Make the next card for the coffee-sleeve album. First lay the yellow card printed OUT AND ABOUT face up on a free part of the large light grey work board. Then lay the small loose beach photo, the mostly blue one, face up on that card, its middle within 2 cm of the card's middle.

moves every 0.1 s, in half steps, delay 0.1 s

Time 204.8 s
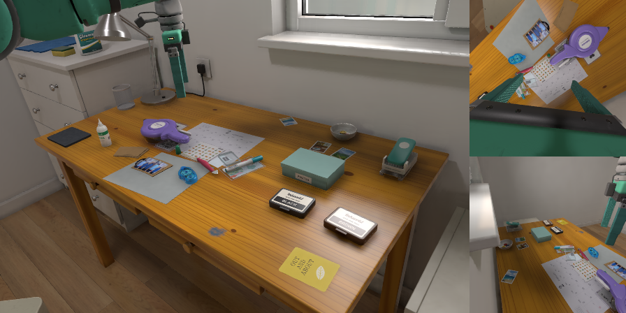C531 R451586503500600500494500600128e506502425

hold
R506502489500502500500
R516504472500504500495
R529508449500508500500
R540512428500512500496
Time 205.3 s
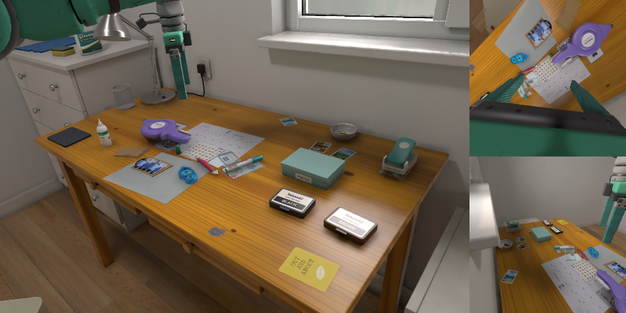C531 R454587498500600500498500600123e508502419

R548514411500514500500
R551518403500516500497
R553518402499516502500
R551514403499516502496
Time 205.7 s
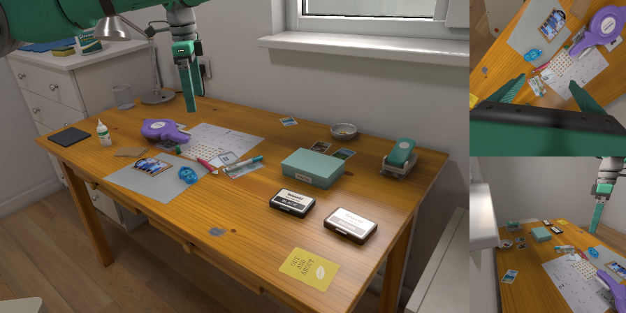C531 R465590477500600501509499600117e515502396

R553512404498516499500
R553512404498516499496
R551514403499514502500
R551518403499514502497
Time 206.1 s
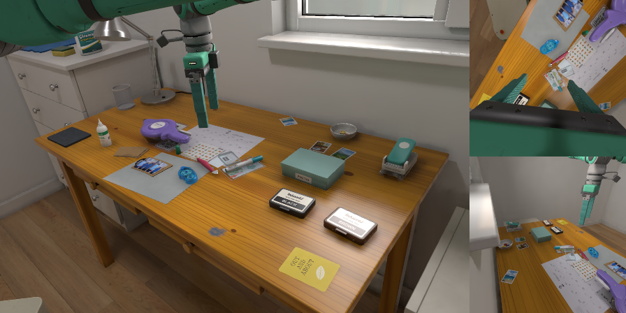C531 R476593456500600501520499598109e516502370

R551520400498516499500
R551516400498516499496
R554514400498516499500
R554518400499516502497
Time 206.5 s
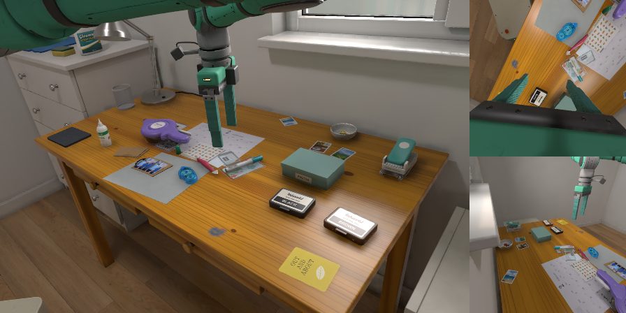C531 R486597434500600501532499595102e510502344

R553518402500516500500e455506388
R554518400498516499496
R554518400498516499500
R555516401500516500500
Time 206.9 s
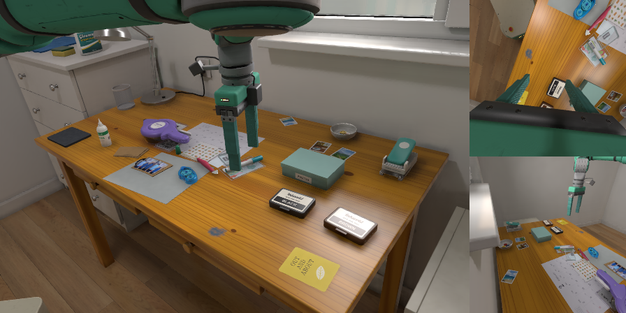C531 R498601413500600501543499590095e499502320

R553518402500516500500
R550520402498516499500
R550520402498516499500
R554518400498516499500
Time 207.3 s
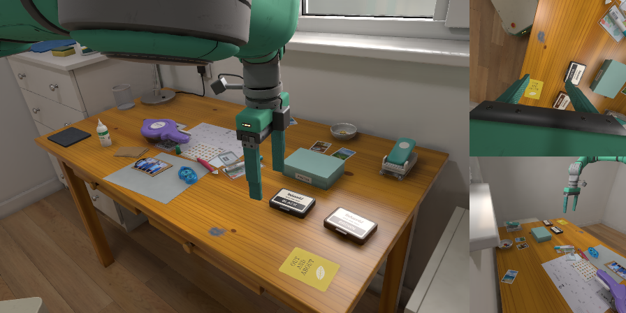C531 R508605391500600501554499584095e485502303

R554526406498514499500
R551542413500512500500
R539562429500508500500
R525578451
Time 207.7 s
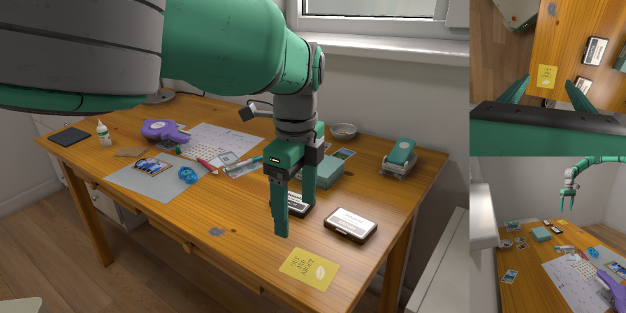C531 R519614372500600501561500579095e476506294

R513576473
R506560489498500499500e502546501
R501536498
hold
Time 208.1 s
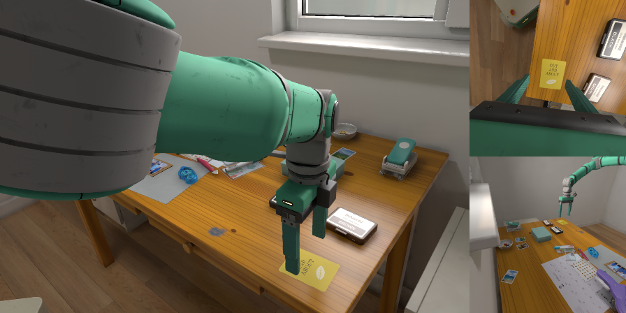C531 R521628369500600500561500579095e476515294

hold
R497500500
R499500502
R501506506
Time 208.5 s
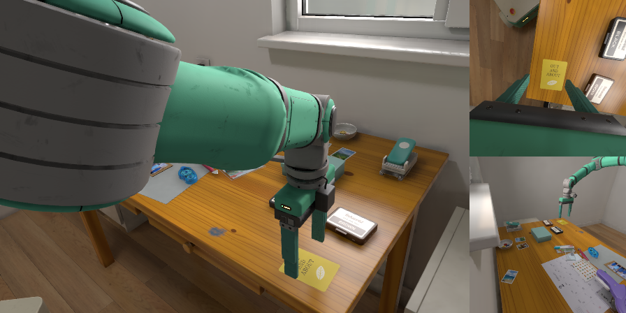C531 R520628368500600500561500579095e476515294

R503518510
R506532512500498500500
R511544509
R510542507
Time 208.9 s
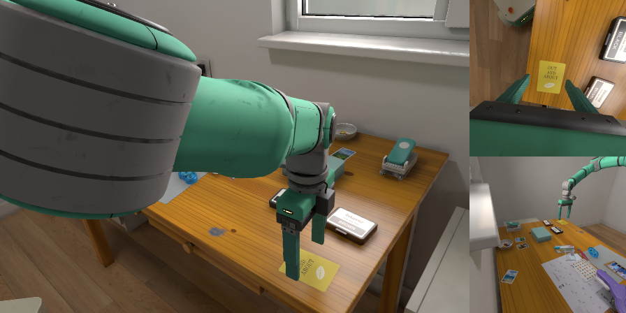C531 R521634371500600500560500580095e478520296

R507532508
R506522505
R503518502500498500497
R500514500500498500496
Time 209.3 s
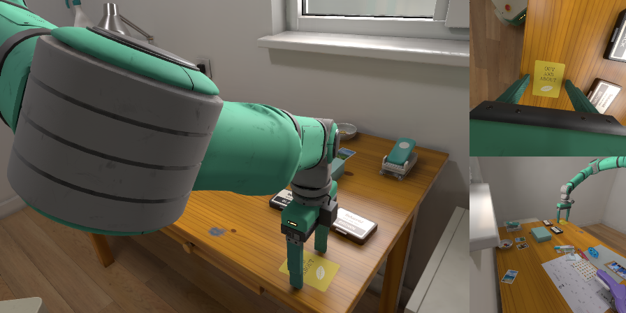C531 R523640372500600500560500580091e480524298

R497510498500500500497
hold
R498510499500500500497
hold
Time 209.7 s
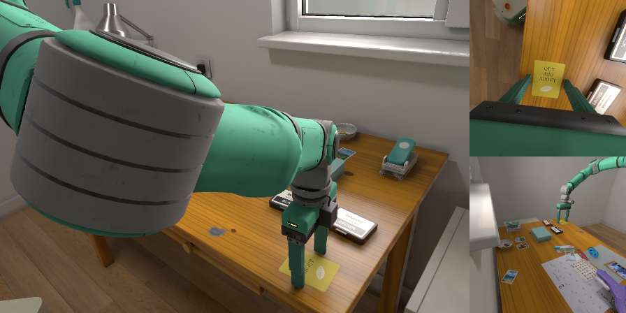C531 R523640372500600500560500580085e480524298

R498510499500500500497
hold
R498510499500500500497
hold
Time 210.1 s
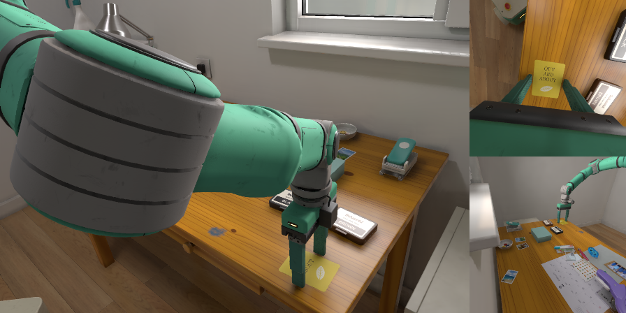C531 R523640372500600500560500580079e480524298

R498510499500500500497
hold
R498510499500500500497
hold
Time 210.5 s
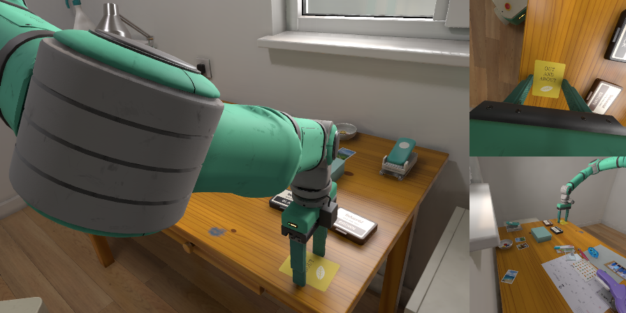C531 R523640372500600500560500580076e480524298

hold
hold
hold
R490510507
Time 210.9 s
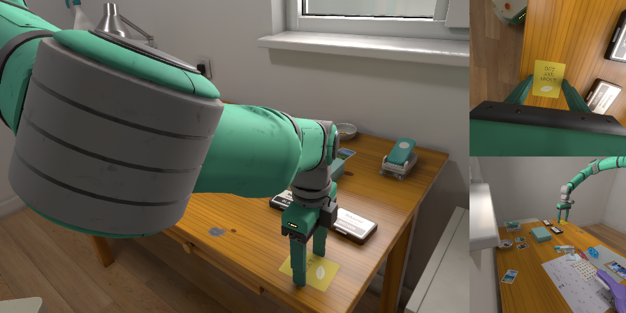C531 R523640372500600500560500580076e480524298

R477510517
R481510515
R504508498
R517508488
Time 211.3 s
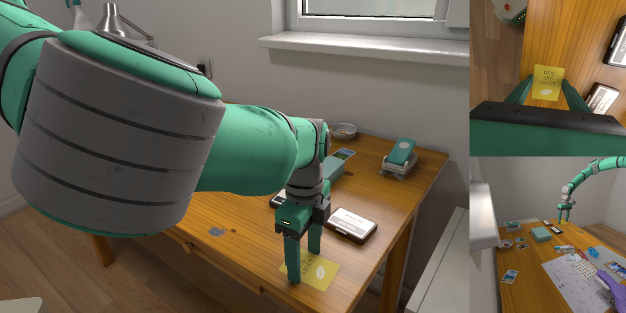C531 R521640373500600500560500580076e480524298

hold
hold
hold
R503508500
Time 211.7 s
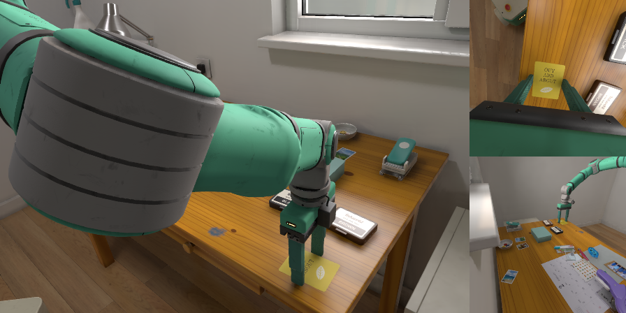C531 R522640372500600500560500580076e480523298

R491508508
R478510519
R475510519
R485510513
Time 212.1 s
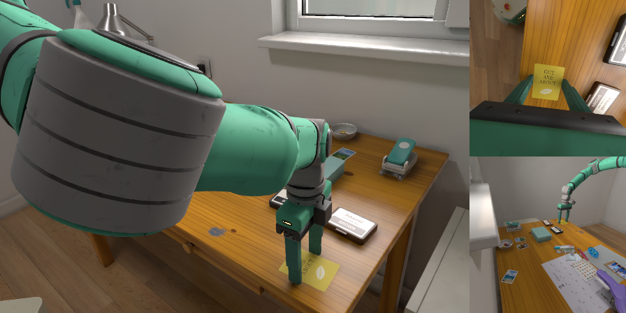C531 R520640373502600499560500580076e480524299

hold
hold
R512510494
R524510485
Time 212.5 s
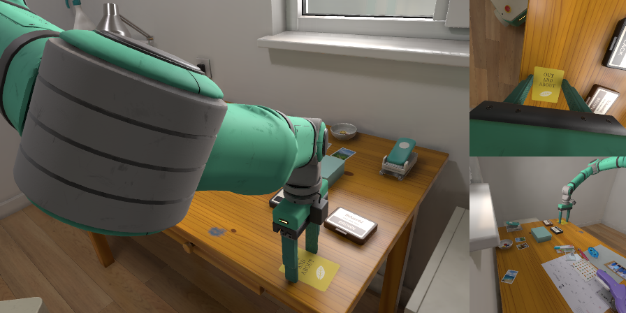C531 R519640374500600500560500580076e480524299

R525510484
hold
R508510496498500499497
R504510498
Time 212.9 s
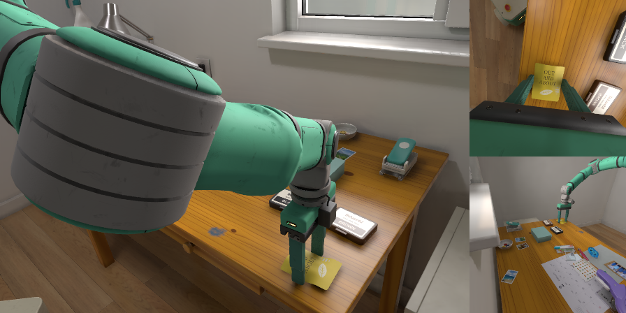C531 R522640372500600500560500580072e480523299

hold
hold
hold
R486510505
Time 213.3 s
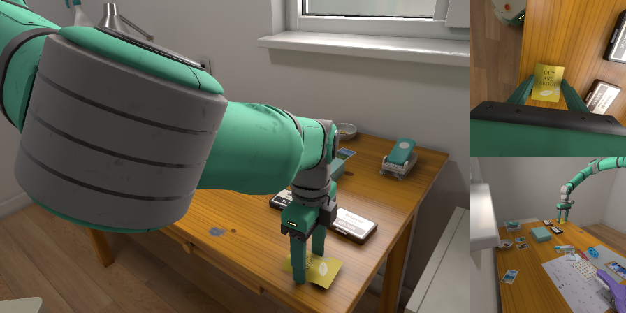C531 R523640372500600500560500580071e480523299

R475508513
R473504515502500501504
R490496507
R496484502e498494499
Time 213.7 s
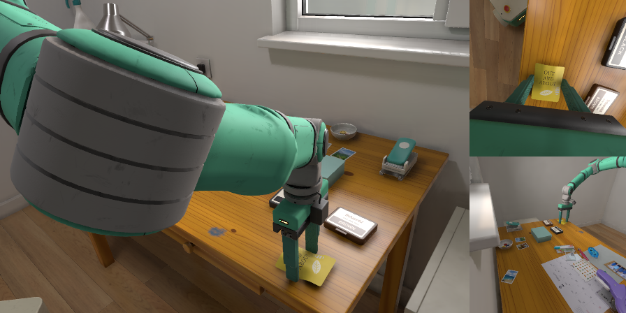C531 R519640374500600500560499580075e480523298

R500470503500500500497e498486496
R500466500e498480496
R498468499e498480496
R500480500
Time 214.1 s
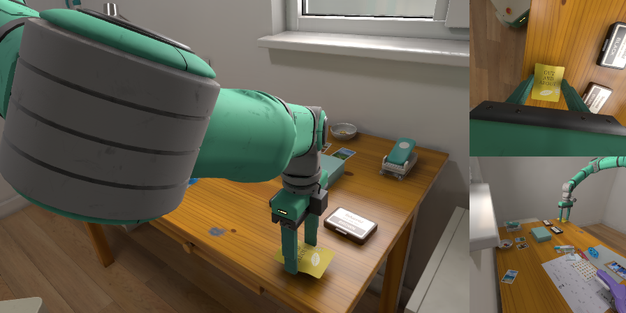C531 R519633374500600500560499580072e479520297

hold
R500500500
hold
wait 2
R500484500
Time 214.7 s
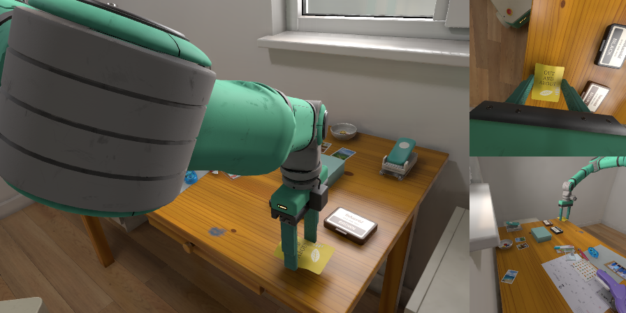C531 R519632374500600500560499580072e479519297

R500466500
R496444505
R489430511
R469432527
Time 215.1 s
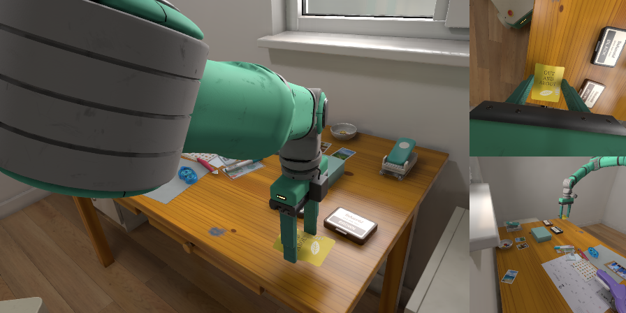C531 R518623375501600500560499580072e479511296

R453442542
R437462553
R427482560
R424494563499498502500
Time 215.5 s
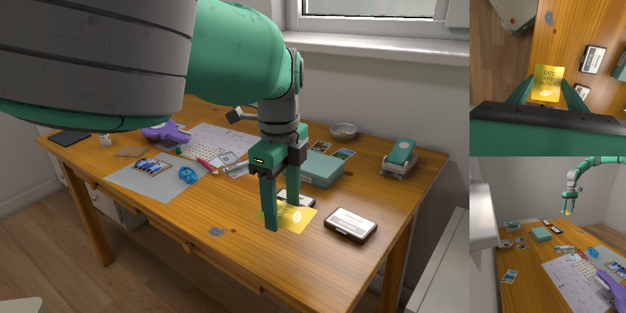C531 R507613385501600500560499580072e482507299

R424498563e535524537
R425500566502498501500
R426500567502498501500
R427504565
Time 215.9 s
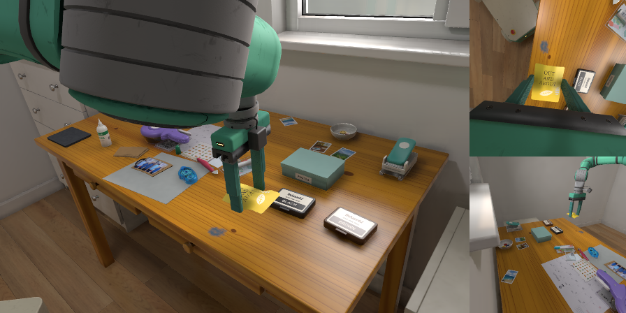C531 R491612399501600500559499581072e491513308

R427504565500498500500
R425502566
R423498564499498502500
R423500564500498503500
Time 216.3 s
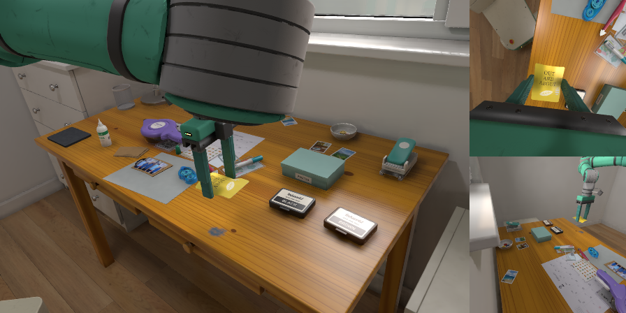C531 R475613413501600500558500581072e502521326

R423502564502498501500
R427502565500498500500
R429500567499498502500e530550619
R428500568
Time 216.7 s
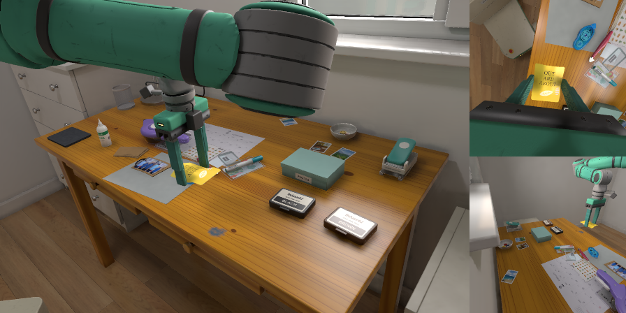C531 R459613428500600500557500582072e511531350

R426500564502498501500
R429500564
R431502563501498498500
R430516562500498500500
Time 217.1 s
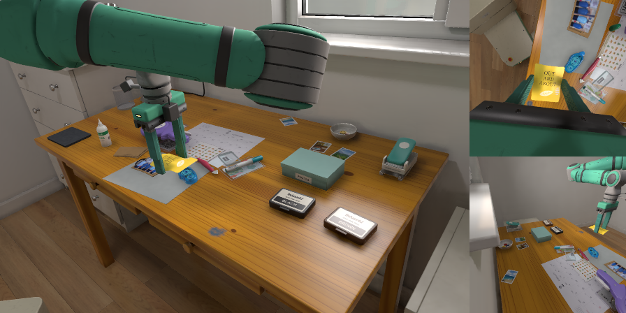C531 R444613442500600500556500583072e513539378

R433532557
R450550542
R469562527e477550533
R486554512
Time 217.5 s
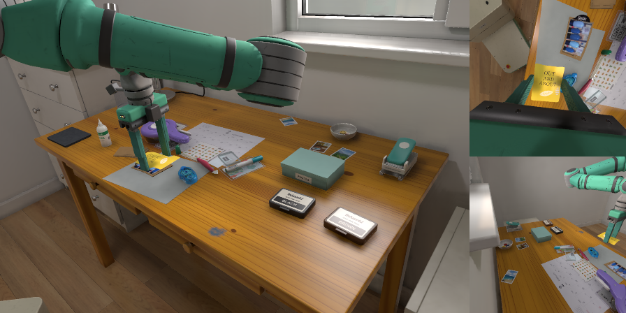C531 R432622453500600499556501583072e508549395

R495538504
R498520499
hold
R500500500
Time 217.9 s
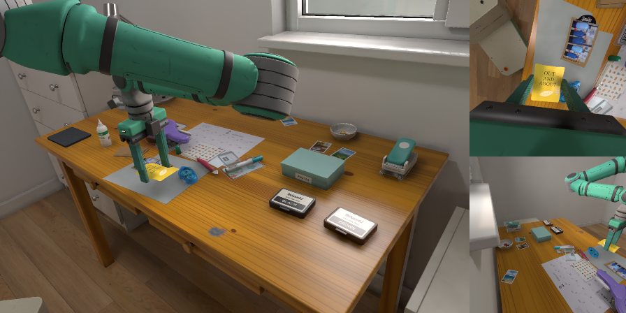C531 R431629454500600500556500583072e507552394

R499500502
R502500501
hold
hold
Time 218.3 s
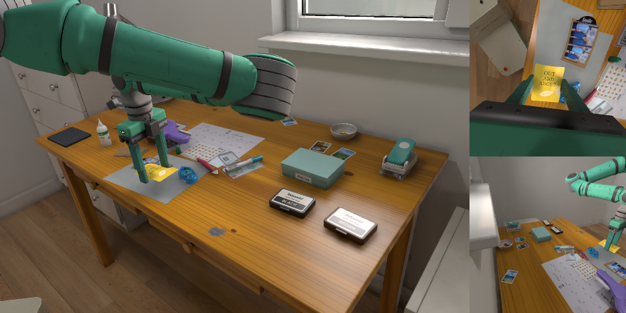C531 R430629454500600500555500583072e507552395

hold
R498512499
R493526500
R491538498
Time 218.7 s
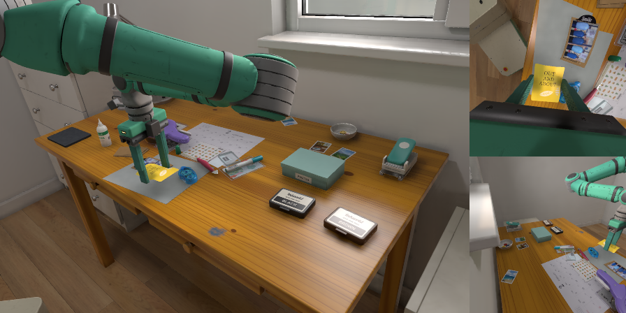C531 R430631454500600500556500583072e506554395

R492542501
R494534501
R500522500501500498513
R500512497
